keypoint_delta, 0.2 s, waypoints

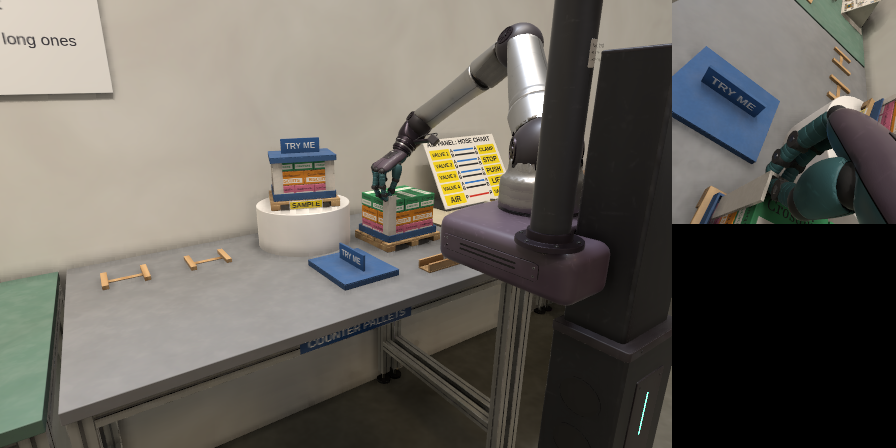R 140 287 1207, -5 100 0, -88 -4 -48, 0, tips 15 41 124, 24 54 125, 6 54 125, -10 43 56, -22 42 51. Base. Camera 1275, -1 29 96, 100 3 0

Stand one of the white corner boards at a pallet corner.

R501504500503501501495500497t500499500i500503500m500503500r500500500l500500500 B500500500
